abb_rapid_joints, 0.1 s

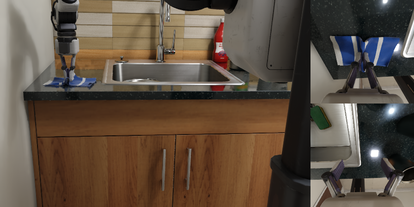R joints 119 -17 68 10 -50 8, 662 -96 258, 0 0 -100, 0 -100 0, 96. L joints 115 36 66 -20 -46 -27, 593 565 194, 1 0 -100, -13 -99 0, 4. Torso joints 739. Camera -614 392 469, 95 -11 -30, -11 -99 3
T_ROB_R: MoveAbsJ [118.6,-16.7,67.7,10.3,-50.2,8.2], vmax, fine, tool0;
T_ROB_R: g_MoveTo 96.0;
T_ROB_L: MoveAbsJ [114.9,36.3,65.8,-19.9,-45.9,-27.0], vmax, fine, tool0;
T_ROB_L: g_MoveTo 3.7;
Set_torso [738.6];

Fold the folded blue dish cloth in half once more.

T_ROB_R: MoveAbsJ [118.9,-16.7,68.2,10.4,-49.9,8.0], vmax, fine, tool0;
T_ROB_L: MoveAbsJ [118.7,37.0,66.8,-22.3,-48.4,-25.8], vmax, fine, tool0;
T_ROB_L: g_MoveTo 5.3;
